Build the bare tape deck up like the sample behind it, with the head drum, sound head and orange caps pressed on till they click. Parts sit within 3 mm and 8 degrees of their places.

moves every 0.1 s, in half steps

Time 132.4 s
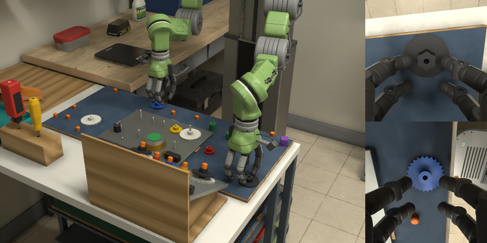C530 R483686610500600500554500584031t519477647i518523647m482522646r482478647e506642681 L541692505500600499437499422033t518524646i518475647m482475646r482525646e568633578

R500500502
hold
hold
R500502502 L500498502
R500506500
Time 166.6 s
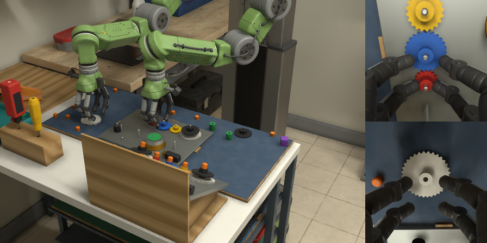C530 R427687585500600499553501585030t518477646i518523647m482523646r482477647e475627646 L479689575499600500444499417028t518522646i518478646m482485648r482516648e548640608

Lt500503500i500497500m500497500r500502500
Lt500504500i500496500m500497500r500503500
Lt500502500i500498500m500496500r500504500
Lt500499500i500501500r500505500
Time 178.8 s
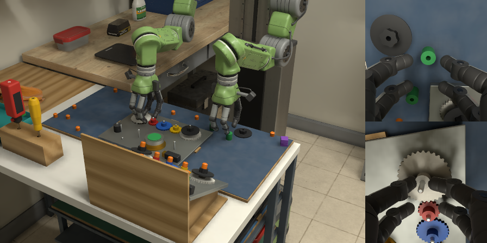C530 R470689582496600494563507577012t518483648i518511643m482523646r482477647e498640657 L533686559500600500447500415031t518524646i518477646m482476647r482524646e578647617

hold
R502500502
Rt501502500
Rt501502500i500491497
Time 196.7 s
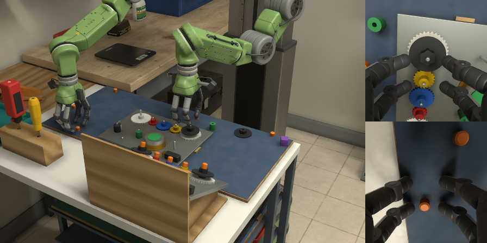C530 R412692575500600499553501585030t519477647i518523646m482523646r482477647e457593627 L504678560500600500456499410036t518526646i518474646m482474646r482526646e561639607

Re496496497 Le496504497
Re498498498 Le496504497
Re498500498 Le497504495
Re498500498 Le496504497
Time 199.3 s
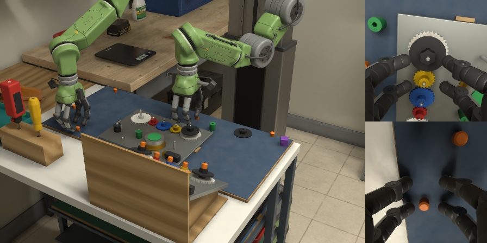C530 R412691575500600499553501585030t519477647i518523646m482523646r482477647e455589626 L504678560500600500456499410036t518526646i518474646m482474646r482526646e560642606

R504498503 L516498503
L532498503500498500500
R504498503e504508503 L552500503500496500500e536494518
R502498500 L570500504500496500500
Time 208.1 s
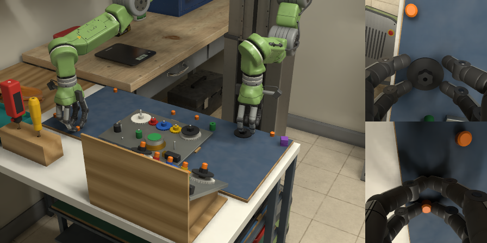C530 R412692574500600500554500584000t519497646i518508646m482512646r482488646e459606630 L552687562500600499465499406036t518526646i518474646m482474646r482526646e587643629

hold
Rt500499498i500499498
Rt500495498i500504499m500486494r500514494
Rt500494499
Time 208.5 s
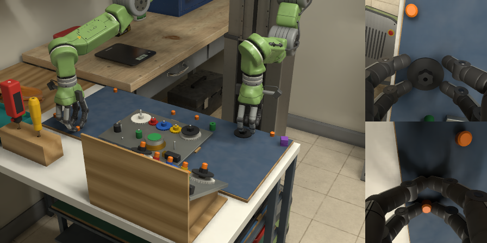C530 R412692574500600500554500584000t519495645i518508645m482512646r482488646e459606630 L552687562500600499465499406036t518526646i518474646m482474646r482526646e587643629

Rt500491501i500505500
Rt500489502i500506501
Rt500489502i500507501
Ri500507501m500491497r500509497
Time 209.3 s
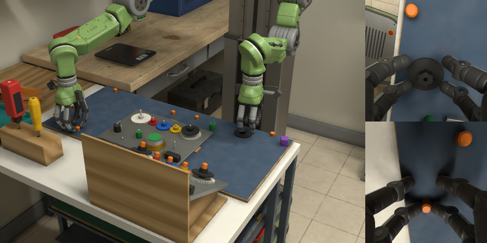C530 R412692574500600500554500584024t519480647i518519646m482513646r482487646e459606630 L552687562500600499465499406036t518526646i518474646m482474646r482526646e587643629

R503480505
R503464505t500499500i500502500e509528510
R503450505
R515442505
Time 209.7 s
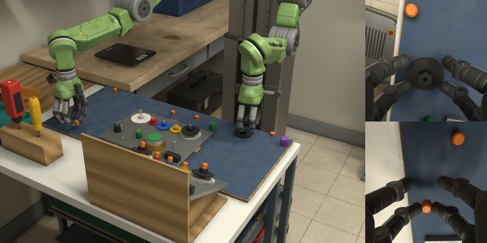C530 R412685574500600499554501584026t519479647i518521646m482513646r482487646e461613633 L552687562500600499465499406036t518526646i518474646m482474646r482526646e587643629

R532444505
R555466509e534548514
R575488510
R584498510
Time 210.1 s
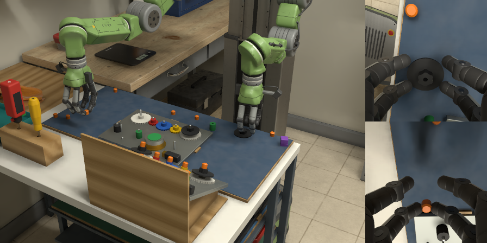C530 R423678576499600499554501584027t519479647i518521646m482513646r482487646e469624637 L552688562500600499465499406036t518526646i518474646m482474646r482526646e587643629

R586496510
R586498510
R584500510
R582500509502498498500
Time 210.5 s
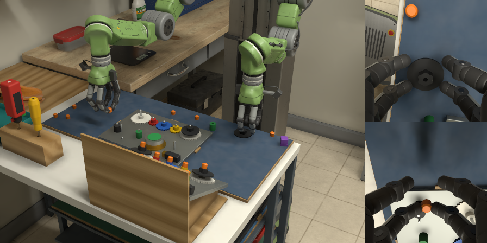C530 R441677578499600499554501584027t519479647i518521646m482513646r482487646e480633642 L552687562500600499465499406036t518526646i518474646m482474646r482526646e587643629

R582500507
R582500507
R582500509
R580502509
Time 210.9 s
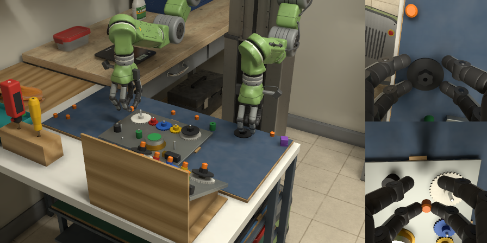C530 R458677579499600499553501585027t519479647i518521646m482513646r482487646e489637647 L552687562500600499465499406036t518526646i518474646m482474646r482526646e587643629

R574506506
R562514506
R545520508
R525522506
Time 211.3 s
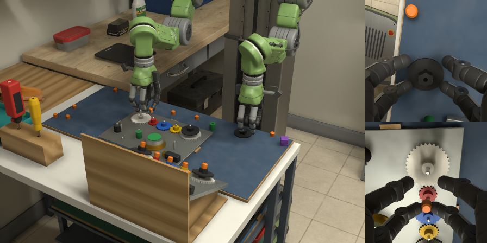C530 R472680581499600500553501585027t519479647i518521646m482513646r482487646e496641650 L552687562500600499465499406036t518526646i518474646m482474646r482526646e587643629

R512518504500500498500
hold
hold
R500498502
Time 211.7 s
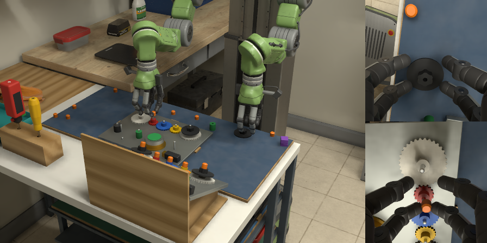C530 R473682581500600500553500585027t519479647i518521646m482513646r482487646e496642651 L552687562500600499465499406036t518526646i518474646m482474646r482526646e587643629

hold
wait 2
R500500502
R498500502
hold
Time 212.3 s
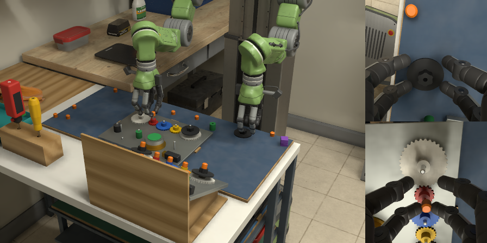C530 R473683581500600500553500585027t519479647i518521646m482513646r482487646e496642651 L552687562500600499465499406036t518526646i518474646m482474646r482526646e587643629

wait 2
R502500500
R500502500
R500502500
R500504500
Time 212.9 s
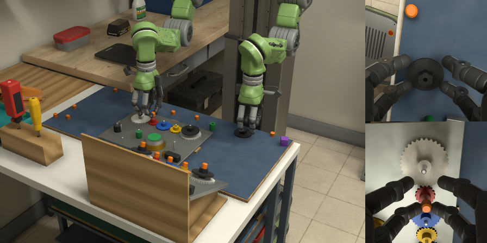C530 R473683580500600500554500584027t519479647i518521646m482513646r482487646e496642651 L552687562500600499465499406036t518526646i518474646m482474646r482526646e587643629

R500504498
hold
R502500500
hold
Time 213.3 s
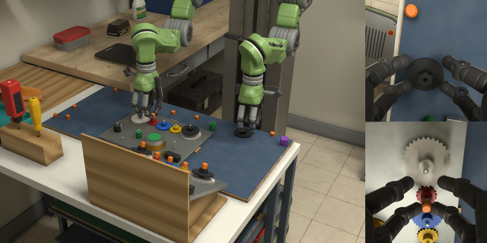C530 R473684580500600500553500585027t519479647i518521646m482513646r482487646e496642650 L552687562500600499465499406036t518526646i518474646m482474646r482526646e587643629

hold
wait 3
R499500504
R499502504
R502502502
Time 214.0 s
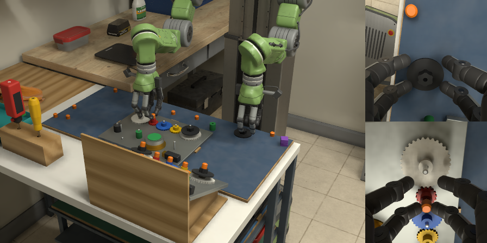C530 R473684580500600500553500585027t519479647i518521646m482513646r482487646e496642650 L552687562500600499465499406036t518526646i518474646m482474646r482526646e587643629

R502502500
R502504502
R500504502
R500502502
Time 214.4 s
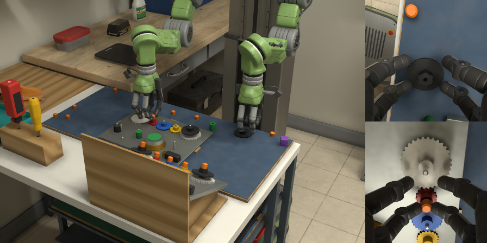C530 R473685580500600500553500585027t519479647i518521646m482513646r482488646e496642650 L552687562500600499465499406036t518526646i518474646m482474646r482526646e587643629

R502502502
R502502502
R502502502
R502504502
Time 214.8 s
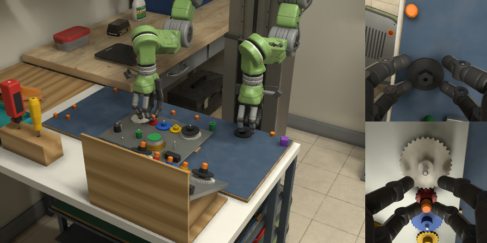C530 R473686580500600500553500585027t519479647i518521646m482513646r482488646e496642651 L552687562500600499465499406036t518526646i518474646m482474646r482526646e587643629

hold
hold
R502504502
R502506500
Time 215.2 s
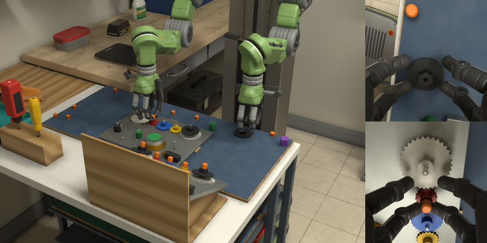C530 R473686580500600500553500584027t519479647i518521646m482513646r482488646e496643651 L552687562500600499465499406036t518526646i518474646m482474646r482526646e587643629

hold
R500504502
hold
hold
Rm500490497r500511496
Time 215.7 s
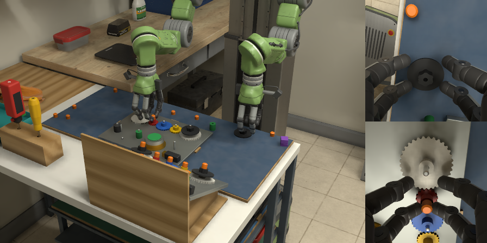C530 R473686580501600500553500585027t519479647i518521646m482513646r482488646e496643651 L552687562500600499465499406036t518526646i518474646m482474646r482526646e587643629

Rm500486494r500514494
hold
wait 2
R502502502
hold
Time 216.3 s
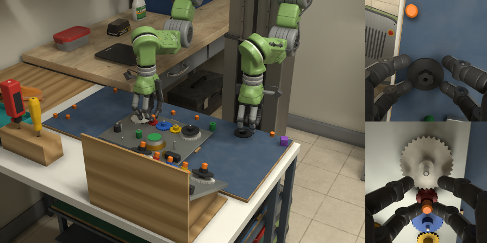C530 R473686579500600500553500584027t519479647i518521646m482512646r482489645e496643651 L552687562500600499465499406036t518526646i518474646m482474646r482526646e587643629

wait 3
R502504502
hold
R502506502
hold
R501506504
hold
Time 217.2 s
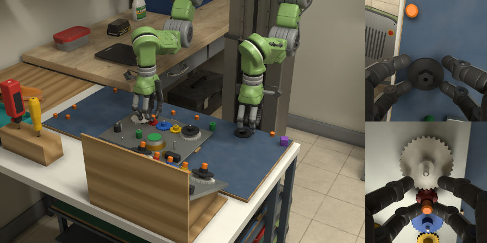C530 R473687580501600499553500585027t519479647i518521646m482512646r482489645e496643651 L552687562500600499465499406036t518526646i518474646m482474646r482526646e587643629

R502508502
hold
hold
hold
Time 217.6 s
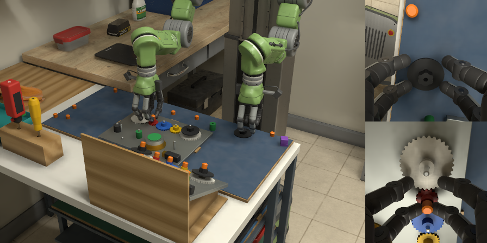C530 R473687579501600499553500585027t519479647i518521646m482513646r482489645e496643651 L552687562500600499465499406036t518526646i518474646m482474646r482526646e587643629

hold
hold
hold
R501508504
R499510504
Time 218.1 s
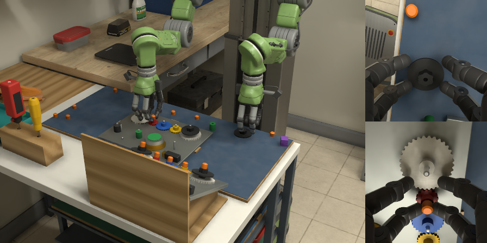C530 R473687579501600499553500585027t519479647i518521646m482513646r482489645e496643651 L552687562500600499465499406036t518526646i518474646m482474646r482526646e587643629

R499512506
hold
hold
R499514504
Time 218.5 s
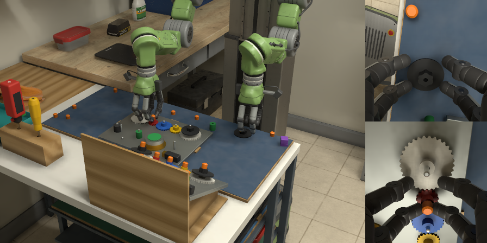C530 R473687579501600499553500585027t519479647i518521646m482513646r482490645e496643651 L553687562500600499465499406036t518526646i518474646m482474646r482526646e587643629

hold
hold
Rm500489496
hold
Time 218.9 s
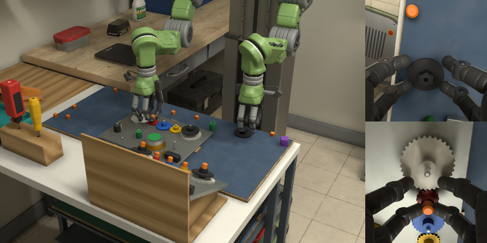C530 R473687579501600499553500585027t519479647i518521646m482513645r482490644e496643651 L553687562500600499465499406036t518526646i518474646m482474646r482526646e587643629

hold
R501504504
R501506506r500511496
R501506506 L500498502
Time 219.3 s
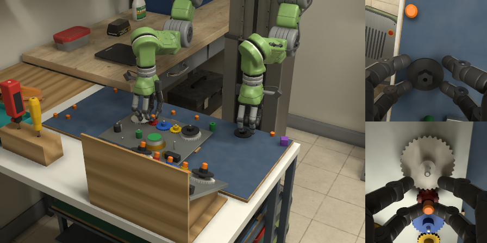C530 R473687579501600499553500585027t519479647i518521646m482512645r482491644e496643651 L552687562500600499465499406036t518526646i518474646m482474646r482526646e587643629

R501504508r500510496
R501502506
R501502506
hold
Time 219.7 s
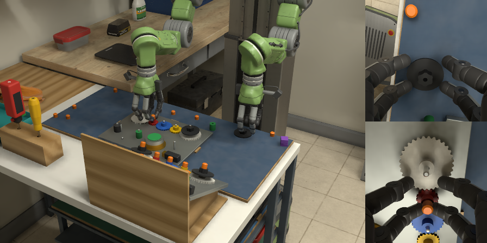C530 R473687580501600500554500584027t519479647i518521646m482512645r482491645e496643651 L552687562500600499465499406036t518526646i518474646m482474646r482526646e587643629

hold
hold
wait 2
R499498504m500495498r500505498
R499496504m500500501r500501500
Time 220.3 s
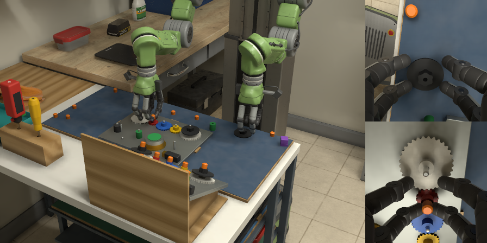C530 R473687580500600500554500584027t519479647i518521646m482511645r482490645e496643651 L552687562500600499465499406036t518526646i518474646m482474646r482526646e587643629

R499494504t500501500i500499500m500501500r500501500
R501494504t500502500i500497500r500501500
Rm500500499r500501499
hold
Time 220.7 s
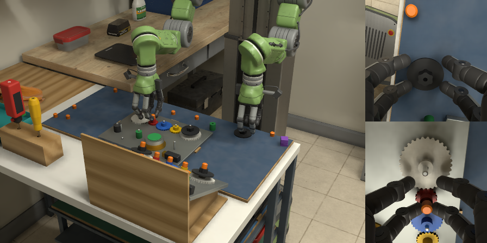C530 R473686580500600500553500584023t519480647i518519646m482513645r482489646e496643651 L552687562500600499465499406036t518526646i518474646m482474646r482526646e587643629

Rm500499500
Rr500502499
Rr500503499
hold
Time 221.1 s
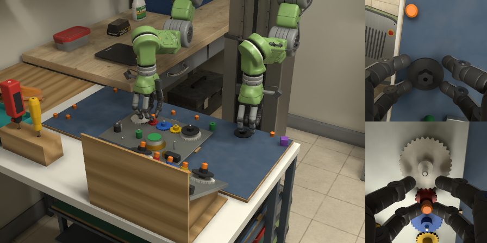C530 R473686580500600500553500584022t519481647i518519646m482513646r482489645e496643651 L552687562500600499465499406036t518526646i518474646m482474646r482526646e587643629

Rm500498499
Rr500503499
Rr500504499
hold
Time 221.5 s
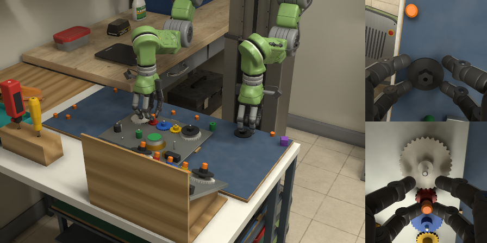C530 R473686580500600500553500585022t519481647i518519646m482512645r482489645e496643651 L552687562500600499465499406036t518526646i518474646m482474646r482526646e587643629

hold
Rt500499500i500501500r500503499
Rt500498500i500502500m500501500r500501499
hold
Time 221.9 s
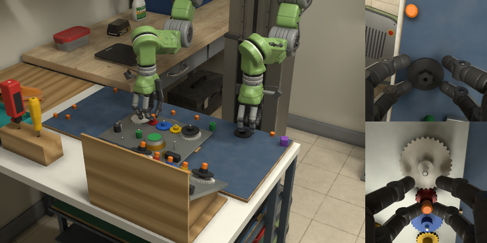C530 R473686580500600500553500585024t519479647i518520646m482513646r482489645e496643651 L552687562500600499465499406036t518526646i518474646m482474646r482526646e587643629

hold
Ri500501500m500501500r500501499
hold
Rr500500499
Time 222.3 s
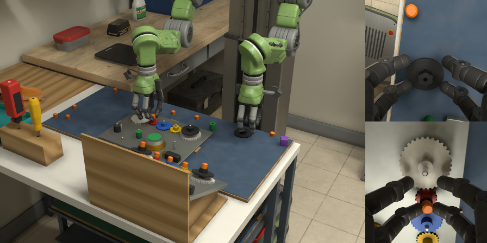C530 R473686580500600500553500585026t519479647i518521646m482514646r482489644e496643651 L552687562500600499465499406036t518526646i518474646m482474646r482526646e587643629

hold
hold
hold
hold
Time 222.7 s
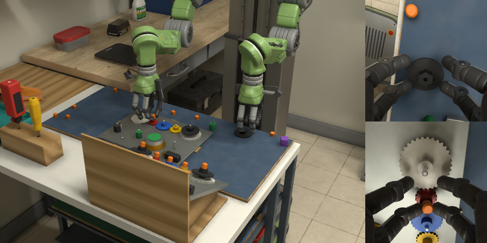C530 R473686580500600500553500585026t519479647i518521646m482514646r482489644e496643651 L552687562500600499465499406036t518526646i518474646m482474646r482526646e587643629

hold
Rt500496500i500503500m500503500r500496501
Rt500494500i500506500m500511500r500485501
Rm500511501r500485502
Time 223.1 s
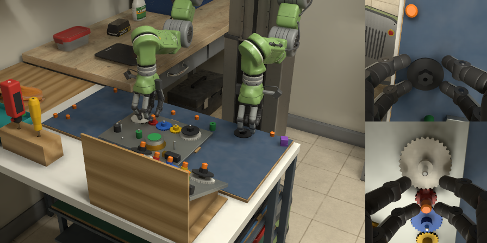C530 R473686580500600500553500585034t519474647i518524646m482520646r482481645e496643651 L552687562500600499465499406036t518526646i518474646m482474646r482526646e587643629

Rm500509501
hold
Rr500498501
hold
Rm500501500
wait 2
Rt500505500i500495500m500495500r500505500
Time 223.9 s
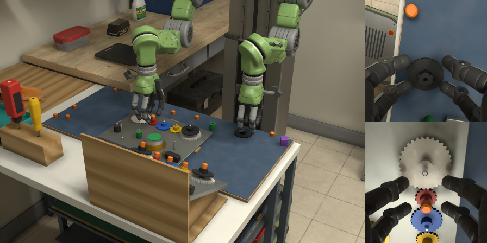C530 R473686580500600500553500585038t519473647i518527646m482527647r482473647e496643651 L552687562500600499465499406036t518526646i518474646m482474646r482526646e587643629

hold
Rt500505500m500495500r500505500
Rt500505500i500495500m500495500r500505500
Rt500505500i500495500m500495500r500505500
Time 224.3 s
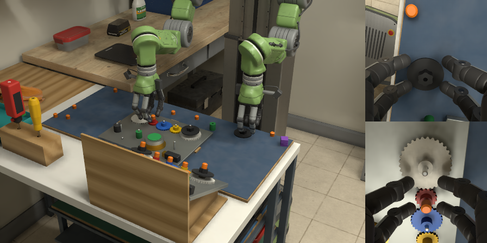C530 R473686580500600500553500585025t519480647i518521646m482520647r482479647e496643651 L552687562500600499465499406036t518526646i518474646m482474646r482526646e587643629

Rt500505500m500495500r500505500
Rt500505500i500495500m500495500r500505500
Rt500505500i500495500m500495500r500505500
Rt500505500i500495500m500495500r500505500
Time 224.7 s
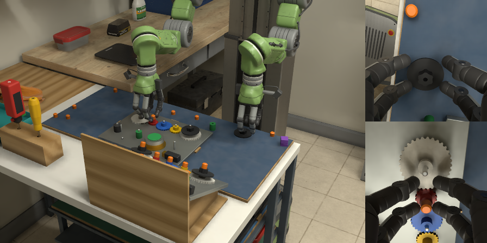C530 R473686580500600500553500585013t519486647i518515646m482514647r482485647e496643651 L552687562500600499465499406036t518526646i518474646m482474646r482526646e587643629

Rt500505500i500495500m500495500r500505500
Rt500505500i500495500m500495500r500505500
Rt500505500i500495500m500500499r500500499
Rt500505500i500495500m500500499r500500499
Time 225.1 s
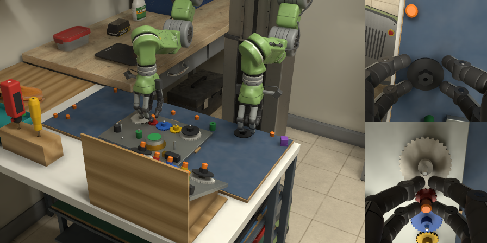C530 R473686580500600500553500585001t519492647i518509647m482513647r482486647e496643651 L552687562500600499465499406036t518526646i518474646m482474646r482526646e587643629

Rt500504500i500495500
Rt500501500i500497500m500499500r500501500
Rt500506497i500491496m500490496r500510496
Rt500514492i500479488m500477489r500523489
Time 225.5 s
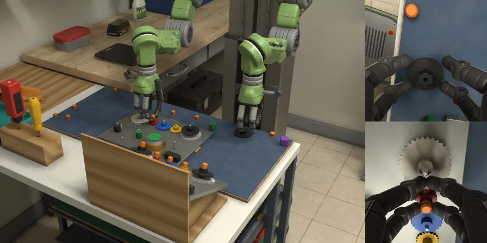C530 R473686580500600500553500585000t519495646i518507647m482512646r482487646e496643651 L552687562500600499465499406036t518526646i518474646m482474646r482526646e587643629

Rt500523486i500468478m500466480r500534480
Rt500524484i500466476m500465478r500535478
hold
Rt500523485i500467477
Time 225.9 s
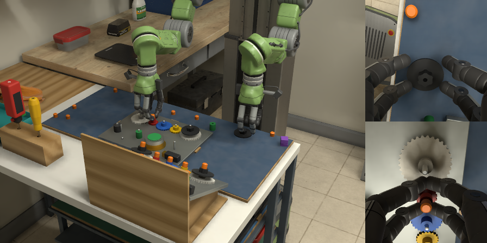C530 R474686580500600500553500585000t519496645i518506645m482510645r482489645e496643651 L553687562500600499465499406036t518526646i518474646m482474646r482526646e587643629

hold
hold
R497498504
hold
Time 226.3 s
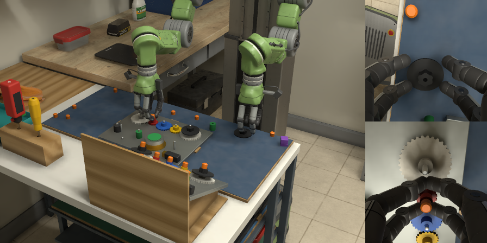C530 R474686580500600500553500585000t519496645i518506645m482510645r482489645e496643651 L552687562500600499465499406036t518526646i518474646m482474646r482526646e587643629

hold
hold
hold
R497500504
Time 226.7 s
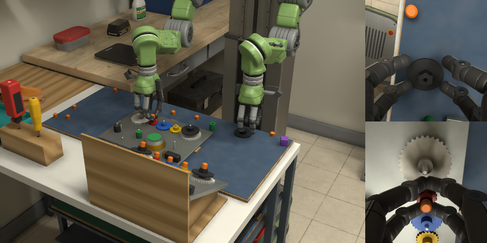C530 R474686580500600500553500585000t519496645i518506645m482510645r482489645e496643651 L552687562500600499465499406036t518526646i518474646m482474646r482526646e587643629

R497506504
R497512504
R497514506
R497516506
